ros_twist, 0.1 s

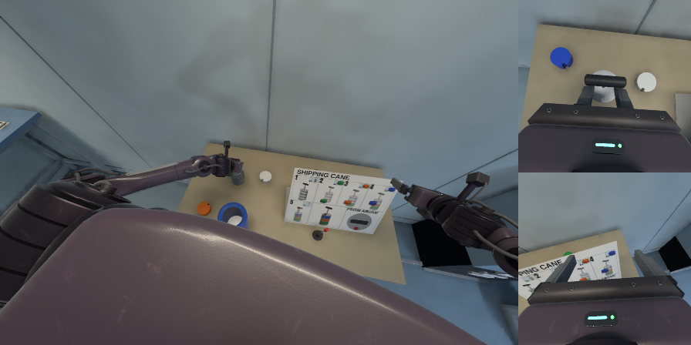R 513 -338 375, 77 0 -64, 0 -100 0, 110. L 497 306 161, 56 11 -82, 20 -98 0, 36. Base. Camera 117 25 861, 47 19 -86, 37 -93 0

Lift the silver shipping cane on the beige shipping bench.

right_twist: {linear: {x: 0.000, y: 0.000, z: 0.000}, angular: {x: 0.00, y: 0.00, z: 0.00}}
right_gripper: {position: 0.110}
left_twist: {linear: {x: 0.000, y: 0.000, z: 0.000}, angular: {x: 0.00, y: 0.00, z: 0.00}}
left_gripper: {position: 0.000}
cmd_vel: {linear: {x: 0.000, y: 0.000}, angular: {z: 0.00}}
